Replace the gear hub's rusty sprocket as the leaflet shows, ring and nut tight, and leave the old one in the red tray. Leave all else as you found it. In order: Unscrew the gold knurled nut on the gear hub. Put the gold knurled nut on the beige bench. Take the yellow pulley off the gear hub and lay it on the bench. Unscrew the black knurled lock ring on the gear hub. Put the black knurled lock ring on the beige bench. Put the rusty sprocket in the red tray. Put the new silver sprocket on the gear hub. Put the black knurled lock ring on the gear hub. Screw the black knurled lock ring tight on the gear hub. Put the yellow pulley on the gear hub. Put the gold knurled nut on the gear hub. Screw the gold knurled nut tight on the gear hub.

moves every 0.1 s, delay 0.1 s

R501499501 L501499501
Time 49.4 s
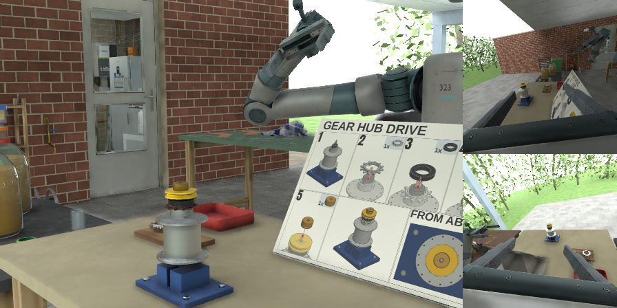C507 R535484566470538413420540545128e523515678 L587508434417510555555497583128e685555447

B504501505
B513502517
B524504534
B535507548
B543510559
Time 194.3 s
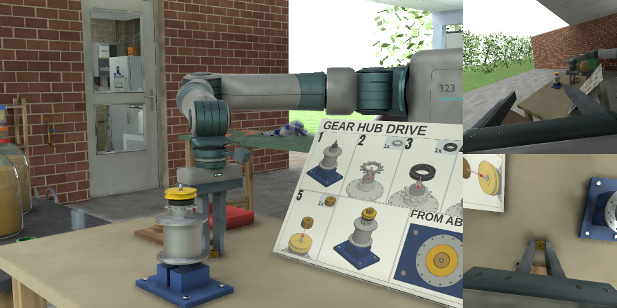C507 R487582506500600500423500436025e481503590 L633508382403510520520496598128e718556430

R501489500
R500486500
R500485500
R500487500
R501491501
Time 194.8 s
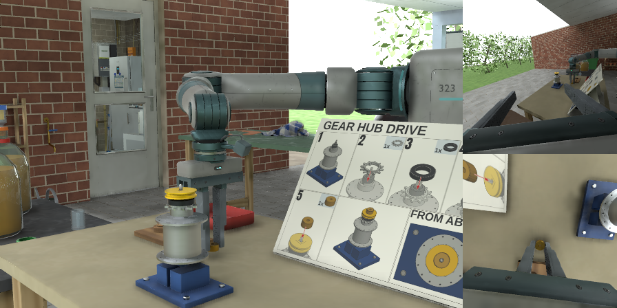C507 R487578505500600500423500436025e481501590 L633508382403510520520496598128e718556430

R501495501
hold
hold
hold
R501490500500495500500
R501480500500489500500e500491499
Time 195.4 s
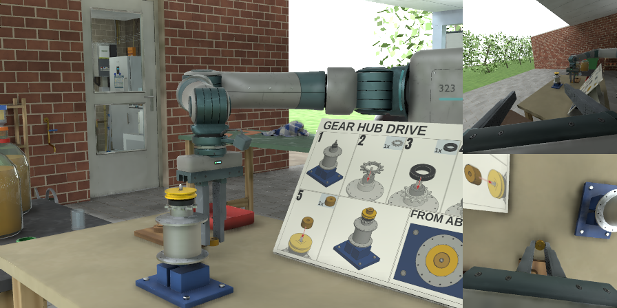C507 R487576505500600500423500436025e481501590 L633508382403510520520496598128e718556430

R502463501500483500500e501484498
R502451502500480500500
R502441502500478500500
R501436501501477500500
R500436497501477500500
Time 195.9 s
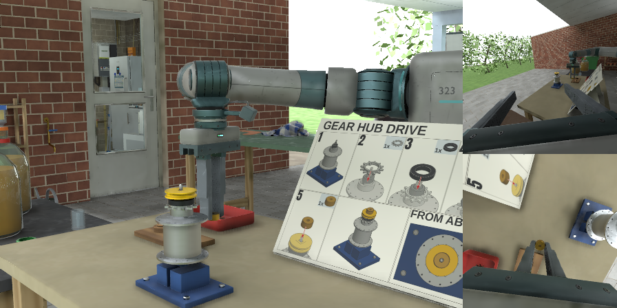C507 R488558505500600499443499418025e481493591 L633508382403510520520496598128e718556430

R498438491501476500500
R496443480501476500500e502475471
R494449469500477500500e503475461
R491461457500477500500e505478451
R489474448500477501500e508483444
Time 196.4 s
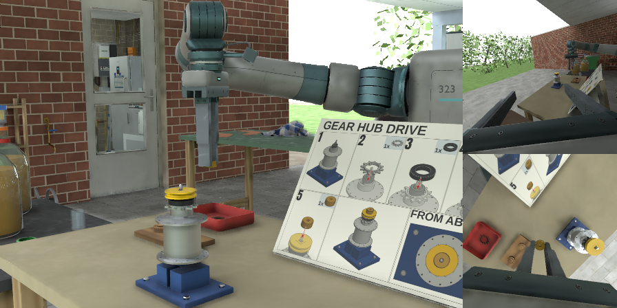C507 R486533497501600500476500403025e482483578 L633508382403510520520496598128e718555430

R486486441500477501500
R485495438499477501500
R485500441499476501500
R486504447499477501500
R488508458499481501500
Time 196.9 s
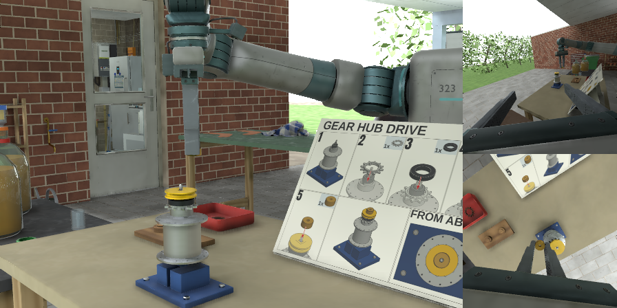C507 R480528472501600501512501401025e488480552 L633508381403510520520496598128e718556430

R491513470499486501500
R494515483
R496515493
R498513499499499501500
R499511501
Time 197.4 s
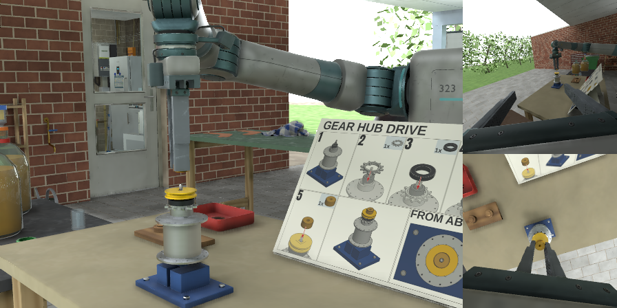C507 R477533461500600501527501404025e490482544 L633508382403510520520496598128e718556430

hold
R500503501
hold
hold
hold
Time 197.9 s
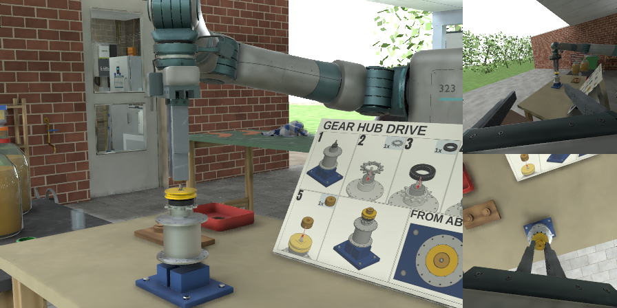C507 R476536461500600500528500404025e490484545 L633508382403510520520496598128e718556430

R501500502
R501501502
R501502502
R500503502
R500504502
R500504501
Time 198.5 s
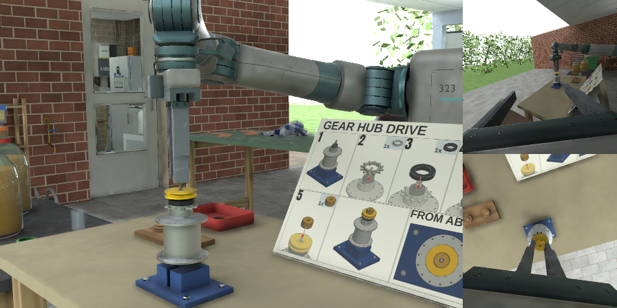C507 R477538461500600500528500404025e489485545 L633508382403510520520496598128e718556430

R500505501
R500505501
hold
R500501501
hold
hold
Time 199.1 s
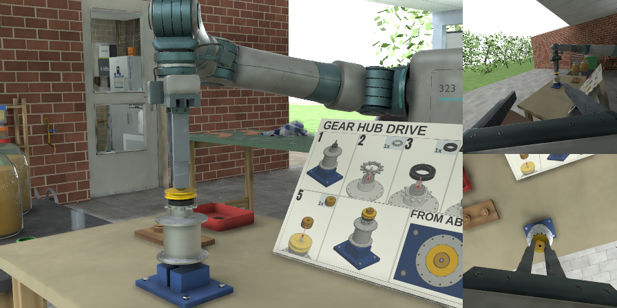C507 R477539461500600500528500404025e489486545 L633508382403510520520496598128e718556430

R500501501500523500500
R500501502500545500500
R500501502500561500500e501497499
R500501502500565500500
R500501502500567500500
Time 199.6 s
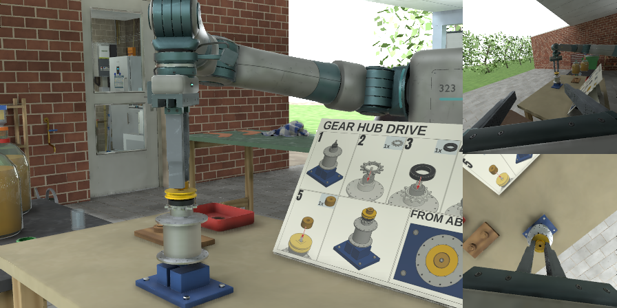C507 R477539462500600500467500405025e489485545 L633508382403510520520496598128e718555430

R500501501500567500500
R500501501500567500500
R500501500500567500500
R500501500500567500500e502496498
R499501500500567500500
